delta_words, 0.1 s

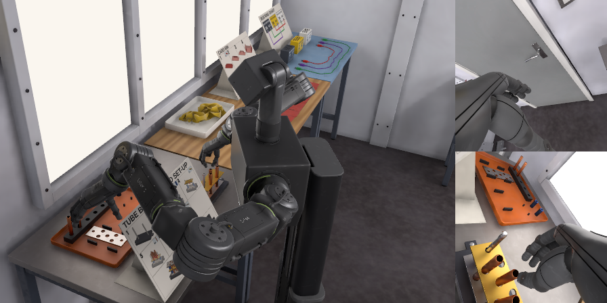R -29 1079 1615, -5 100 0, -99 -5 -15, 15, tips 12 26 105, 20 53 105, 5 53 106, -9 34 56, -18 33 50. L -284 774 909, 0 100 0, 99 0 12, 81, tips 13 10 103, 18 -89 104, 3 -90 105, -11 -90 102, -24 -88 86. Base. Camera 2071, 2 53 85, 100 -4 0

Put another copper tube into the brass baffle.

R left 52 up 24 away 15 tipnear 2 ccw 4 tipleft 3 open 2t500499500i500500500m500501500r500500500l500500500 L right 0 B500500500
